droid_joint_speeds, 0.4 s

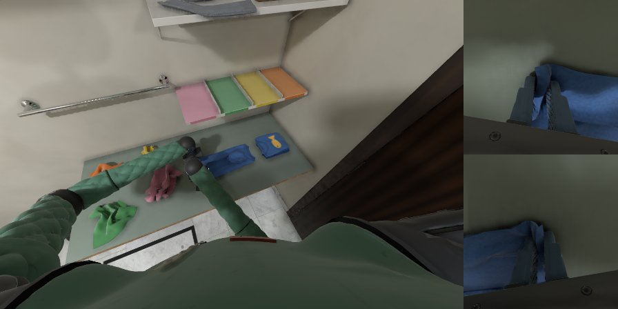R joints 2 -5 -36 103 -13 -97 20, 567 101 776, 23 -4 -97, -21 97 -9, 9. L joints 40 38 -71 100 46 -76 -108, 686 130 775, 12 -7 -99, 22 -97 9, 16. Torso joints 854. Base. Head -9 54. Camera 131 -8 1603, 57 -9 -82, -15 -99 0

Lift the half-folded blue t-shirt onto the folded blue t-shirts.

[0.01, 0.00, -0.01, -0.01, -0.01, -0.01, 0.00, 0.97, 0.00, 0.00, 0.00, 0.00, -0.01, 0.00, 0.00, 0.95, 0.000, 0.000, 0.000, 0.000, 0.00, 0.00]
